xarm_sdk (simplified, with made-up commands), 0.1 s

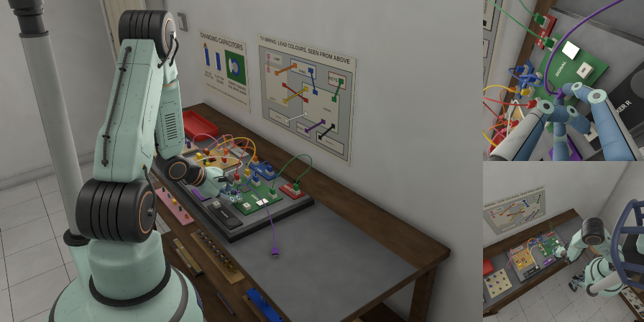R 374 236 66, 72 2 -69, -69 -1 -72, 21, tips 0 28 102, 13 0 146, -14 -1 146. Base. Camera -115 -676 758, 43 76 -49, 84 -53 -8
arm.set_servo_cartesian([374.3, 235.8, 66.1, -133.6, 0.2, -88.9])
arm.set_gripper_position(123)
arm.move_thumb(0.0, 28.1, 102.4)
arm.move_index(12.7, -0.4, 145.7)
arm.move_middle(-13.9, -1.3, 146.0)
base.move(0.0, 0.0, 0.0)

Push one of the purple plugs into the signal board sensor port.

arm.set_servo_cartesian([376.0, 235.5, 59.3, -133.7, 0.1, -88.8])
arm.set_gripper_position(34)
arm.move_thumb(0.0, 28.1, 101.6)
arm.move_index(-1.6, -0.4, 139.9)
arm.move_middle(0.8, -1.1, 140.3)
base.move(-0.1, -0.1, 0.0)
